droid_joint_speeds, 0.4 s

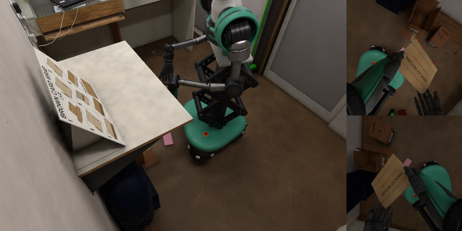R joints -5 11 -17 107 27 -79 106, 358 -42 668, 5 87 -48, 9 -49 -87, 30, tips 56 104 74, 27 143 97, 4 153 102, -18 145 98, -40 123 85. L joints -4 10 -18 106 26 -79 106, 361 39 664, 5 -87 -49, -9 -50 86, 30, tips 55 -104 74, 26 -144 96, 5 -153 102, -18 -145 97, -40 -123 85. Torso joints 240. Base. Camera 445 1115 1694, -7 -64 -77, -99 12 -1

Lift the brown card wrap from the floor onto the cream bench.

[-0.01, -0.05, 0.02, -0.12, 0.00, 0.00, -0.05, 0.85, 0.000, 0.000, 0.000, 0.000, 0.000, 0.000, 0.002, 0.002, 0.002, 0.000, 0.000, 0.000, 0.000, 0.000, 0.000, -0.01, -0.05, 0.03, -0.11, 0.02, -0.01, -0.05, 0.85, 0.000, 0.000, 0.000, 0.000, 0.000, 0.000, 0.000, 0.000, 0.000, 0.000, 0.000, 0.000, 0.000, 0.000, 0.000, 0.091, 0.000, 0.000, 0.000]
